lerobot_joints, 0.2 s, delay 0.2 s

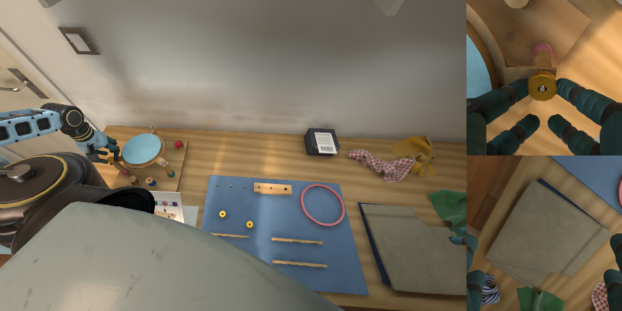R joints 87 94 -88 113 90 -88 -41, 377 -440 283, 0 0 -100, 50 87 1, 112, tips 19 -66 131, 19 66 131, -19 66 131, -19 -66 131. L joints 76 117 -111 98 88 -53 -51, 204 626 140, 4 7 -100, -85 52 0, 18, tips 19 16 132, 19 -18 131, -19 -12 130, -19 11 130. Torso joints 802. Base. Head 29 57. Camera 111 33 709, 47 26 -84, 48 -88 0
{"right_j1.pos": 86.5, "right_j2.pos": 94.1, "right_j3.pos": -88.0, "right_j4.pos": 112.9, "right_j5.pos": 89.8, "right_j6.pos": -88.3, "right_j7.pos": -41.4, "right_grip.pos": 100, "right_thumb_x.pos": 18.6, "right_thumb_y.pos": -65.9, "right_thumb_z.pos": 131.1, "right_index_x.pos": 18.6, "right_index_y.pos": 65.7, "right_index_z.pos": 131.2, "right_middle_x.pos": -18.6, "right_middle_y.pos": 65.7, "right_middle_z.pos": 131.2, "right_ring_x.pos": -18.6, "right_ring_y.pos": -65.7, "right_ring_z.pos": 131.2, "left_j1.pos": 76.5, "left_j2.pos": 117.4, "left_j3.pos": -110.5, "left_j4.pos": 98.0, "left_j5.pos": 88.3, "left_j6.pos": -53.4, "left_j7.pos": -50.5, "left_grip.pos": 16, "left_thumb_x.pos": 19.0, "left_thumb_y.pos": 16.0, "left_thumb_z.pos": 131.6, "left_index_x.pos": 18.6, "left_index_y.pos": -18.4, "left_index_z.pos": 131.1, "left_middle_x.pos": -18.6, "left_middle_y.pos": -11.8, "left_middle_z.pos": 130.0, "left_ring_x.pos": -18.6, "left_ring_y.pos": 11.3, "left_ring_z.pos": 130.2, "t1.pos": 802.2, "forward.pos": 0.0, "left.pos": 0.0, "turn_left.pos": 0.0, "pan.pos": 28.6, "tilt.pos": 57.3}

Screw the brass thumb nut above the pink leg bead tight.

{"right_j1.pos": 86.6, "right_j2.pos": 94.0, "right_j3.pos": -87.9, "right_j4.pos": 112.9, "right_j5.pos": 89.8, "right_j6.pos": -88.4, "right_j7.pos": -41.3, "right_grip.pos": 100, "right_thumb_x.pos": 18.6, "right_thumb_y.pos": -65.8, "right_thumb_z.pos": 131.2, "right_index_x.pos": 18.6, "right_index_y.pos": 65.7, "right_index_z.pos": 131.2, "right_middle_x.pos": -18.6, "right_middle_y.pos": 65.7, "right_middle_z.pos": 131.2, "right_ring_x.pos": -18.6, "right_ring_y.pos": -65.7, "right_ring_z.pos": 131.2, "left_j1.pos": 76.4, "left_j2.pos": 117.3, "left_j3.pos": -110.9, "left_j4.pos": 98.1, "left_j5.pos": 87.9, "left_j6.pos": -52.9, "left_j7.pos": -50.2, "left_grip.pos": 4, "left_thumb_x.pos": 18.2, "left_thumb_y.pos": 14.4, "left_thumb_z.pos": 131.3, "left_index_x.pos": 18.6, "left_index_y.pos": -16.1, "left_index_z.pos": 130.9, "left_middle_x.pos": -18.6, "left_middle_y.pos": -14.1, "left_middle_z.pos": 130.8, "left_ring_x.pos": -18.6, "left_ring_y.pos": 13.1, "left_ring_z.pos": 130.9, "t1.pos": 802.0, "forward.pos": 0.0, "left.pos": -0.1, "turn_left.pos": 0.0, "pan.pos": 28.6, "tilt.pos": 57.2}
